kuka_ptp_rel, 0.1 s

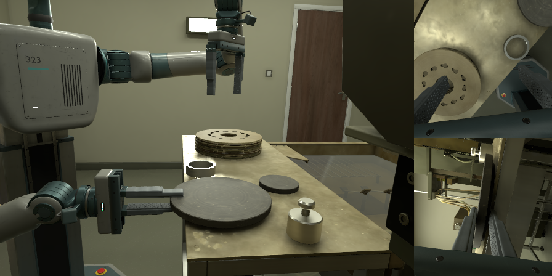R joints 11 18 -34 117 -152 24 -95, 601 36 11, 71 71 0, 0 0 -100, 22. L joints 96 58 -65 114 106 -115 61, 497 341 234, 0 0 -100, 0 -100 0, 128. Torso joints 688. Camera 988 -345 272, -62 76 -22, 77 64 2

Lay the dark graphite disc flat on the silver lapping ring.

R: PTP_REL {A1 -0.28, A2 -0.62, A3 0.82, A4 0.39, A5 0.99, A6 0.89, A7 -1.38}
R: GRIP(0.5)
L: PTP_REL {A1 0.01, A2 0.03, A3 0.01, A4 0.06, A5 0.02, A6 0.01, A7 0.03}
